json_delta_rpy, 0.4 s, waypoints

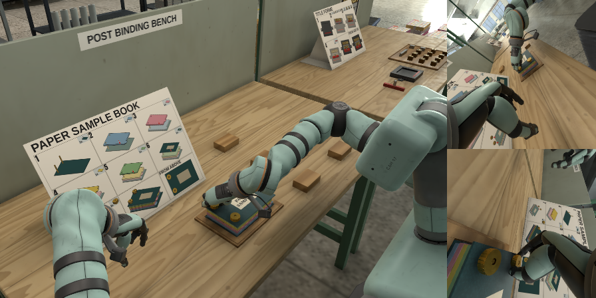R 590 18 59, 45 -36 -82, 63 78 0, 10, tips 12 22 104, 13 55 105, 5 36 56. L 564 286 129, 0 0 -100, -26 97 0, 29, tips 12 -11 105, 13 -67 105, 5 -37 62. Base. Camera 98 558 711, 54 -63 -55, -75 -66 1

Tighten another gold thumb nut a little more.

{"right": {"position": {"x": 1.5, "y": -0.8, "z": 0.1}, "rotation": {"roll": -0.1, "pitch": 0.1, "yaw": -9.7}, "grip": 0.00, "thumb": {"thumb_x": 3.0, "thumb_y": 8.9, "thumb_z": -2.0}, "index": {"index_x": 0.8, "index_y": -7.9, "index_z": -2.0}, "middle": {"middle_x": 0.0, "middle_y": 1.1, "middle_z": -3.0}}, "left": {"position": {"x": 0.0, "y": -0.3, "z": 0.1}, "thumb": {"thumb_x": -0.1, "thumb_y": -0.1, "thumb_z": 0.0}, "index": {"index_x": 0.1, "index_y": 0.3, "index_z": 0.0}, "middle": {"middle_x": 0.0, "middle_y": 0.1, "middle_z": -0.7}}, "base": {"forward": 0.0, "left": -0.1, "turn_left": 0.0}}
